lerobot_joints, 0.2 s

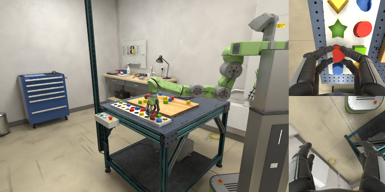R joints 24 -20 96 39 115 154 0, 451 -364 90, 0 0 -100, 0 100 0, 126, tips 18 -74 147, 18 74 147, -18 74 147, -18 -74 147. L joints 77 16 69 21 48 -129 94, 207 714 59, 4 4 -100, 56 -83 -1, 15, tips 19 15 146, 18 -17 146, -18 -16 146, -18 16 146. Torso joints 641. Base. Camera -969 904 523, 96 -11 -25, -11 -99 -1
{"right_j1.pos": 24.3, "right_j2.pos": -20.1, "right_j3.pos": 96.3, "right_j4.pos": 38.8, "right_j5.pos": 114.8, "right_j6.pos": 154.0, "right_j7.pos": 0.5, "right_grip.pos": 100, "right_thumb_x.pos": 18.4, "right_thumb_y.pos": -73.8, "right_thumb_z.pos": 146.7, "right_index_x.pos": 18.4, "right_index_y.pos": 73.7, "right_index_z.pos": 146.7, "right_middle_x.pos": -18.4, "right_middle_y.pos": 73.7, "right_middle_z.pos": 146.7, "right_ring_x.pos": -18.4, "right_ring_y.pos": -73.7, "right_ring_z.pos": 146.7, "left_j1.pos": 77.2, "left_j2.pos": 15.5, "left_j3.pos": 68.8, "left_j4.pos": 21.1, "left_j5.pos": 48.3, "left_j6.pos": -129.1, "left_j7.pos": 93.8, "left_grip.pos": 12, "left_thumb_x.pos": 18.6, "left_thumb_y.pos": 14.8, "left_thumb_z.pos": 146.2, "left_index_x.pos": 18.4, "left_index_y.pos": -16.5, "left_index_z.pos": 145.9, "left_middle_x.pos": -18.4, "left_middle_y.pos": -16.0, "left_middle_z.pos": 145.9, "left_ring_x.pos": -18.4, "left_ring_y.pos": 16.2, "left_ring_z.pos": 145.9, "t1.pos": 641.3, "forward.pos": 0.0, "left.pos": 0.0, "turn_left.pos": 0.0}

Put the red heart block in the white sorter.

{"right_j1.pos": 24.3, "right_j2.pos": -20.1, "right_j3.pos": 96.3, "right_j4.pos": 38.8, "right_j5.pos": 114.8, "right_j6.pos": 154.0, "right_j7.pos": 0.4, "right_grip.pos": 100, "right_thumb_x.pos": 18.4, "right_thumb_y.pos": -73.8, "right_thumb_z.pos": 146.7, "right_index_x.pos": 18.4, "right_index_y.pos": 73.6, "right_index_z.pos": 146.7, "right_middle_x.pos": -18.4, "right_middle_y.pos": 73.6, "right_middle_z.pos": 146.7, "right_ring_x.pos": -18.4, "right_ring_y.pos": -73.6, "right_ring_z.pos": 146.7, "left_j1.pos": 77.3, "left_j2.pos": 15.2, "left_j3.pos": 68.2, "left_j4.pos": 21.6, "left_j5.pos": 47.7, "left_j6.pos": -128.2, "left_j7.pos": 93.1, "left_grip.pos": 0, "left_thumb_x.pos": 18.4, "left_thumb_y.pos": 12.0, "left_thumb_z.pos": 145.2, "left_index_x.pos": 18.4, "left_index_y.pos": -11.4, "left_index_z.pos": 144.2, "left_middle_x.pos": -18.4, "left_middle_y.pos": -11.1, "left_middle_z.pos": 144.3, "left_ring_x.pos": -18.4, "left_ring_y.pos": 11.1, "left_ring_z.pos": 144.2, "t1.pos": 641.4, "forward.pos": 0.1, "left.pos": -0.1, "turn_left.pos": 0.0}
